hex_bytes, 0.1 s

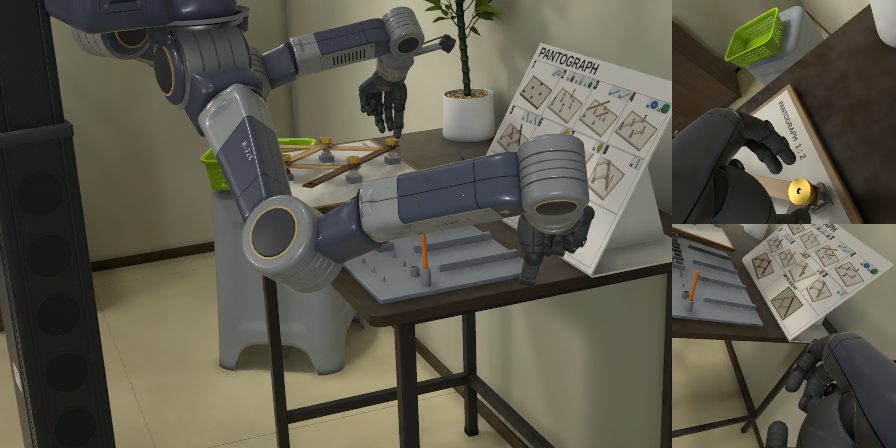R 203 495 1232, -8 95 30, 33 -26 91, 16, tips 18 25 107, 17 69 107, 6 43 74, -10 40 66, -22 39 60. L 75 544 2125, 0 100 1, 34 0 -94, 40, tips 15 -19 124, 24 -74 125, 6 -74 125, -10 -40 66, -21 -39 59. Base. Camera 629, -2 33 94, 100 6 0

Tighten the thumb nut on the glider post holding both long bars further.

800800800800800800D4E8008008008008008008008008008008008008008008007F780480E80280373F969800800800800800800800800800800800800800800800800800800
